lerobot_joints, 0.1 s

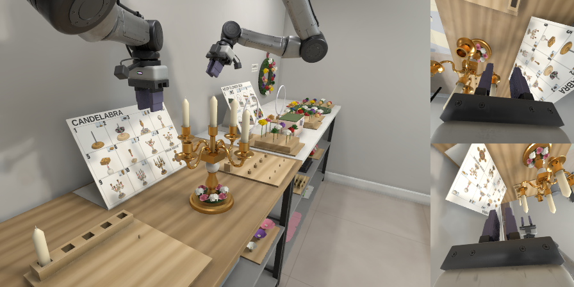R joints -38 23 12 140 52 -79 -49, 222 -255 390, 28 50 -82, -86 50 0, 15. L joints 44 37 -89 120 45 -85 -24, 311 116 327, -1 0 -100, 95 -32 -1, 34. Torso joints 723. Base. Camera 0 749 473, 19 -92 -34, -98 -21 2
{"right_j1.pos": -38.4, "right_j2.pos": 23.0, "right_j3.pos": 11.8, "right_j4.pos": 140.0, "right_j5.pos": 52.1, "right_j6.pos": -78.6, "right_j7.pos": -49.3, "right_grip.pos": 16, "left_j1.pos": 43.6, "left_j2.pos": 37.1, "left_j3.pos": -89.4, "left_j4.pos": 119.6, "left_j5.pos": 44.6, "left_j6.pos": -84.7, "left_j7.pos": -24.5, "left_grip.pos": 36, "t1.pos": 723.2, "forward.pos": 0.0, "left.pos": 0.0, "turn_left.pos": 0.0}

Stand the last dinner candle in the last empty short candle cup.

{"right_j1.pos": -38.4, "right_j2.pos": 23.0, "right_j3.pos": 11.7, "right_j4.pos": 140.0, "right_j5.pos": 52.1, "right_j6.pos": -78.6, "right_j7.pos": -49.2, "right_grip.pos": 16, "left_j1.pos": 43.7, "left_j2.pos": 42.1, "left_j3.pos": -88.9, "left_j4.pos": 117.5, "left_j5.pos": 45.6, "left_j6.pos": -80.1, "left_j7.pos": -29.7, "left_grip.pos": 36, "t1.pos": 723.2, "forward.pos": 0.0, "left.pos": 0.0, "turn_left.pos": 0.0}
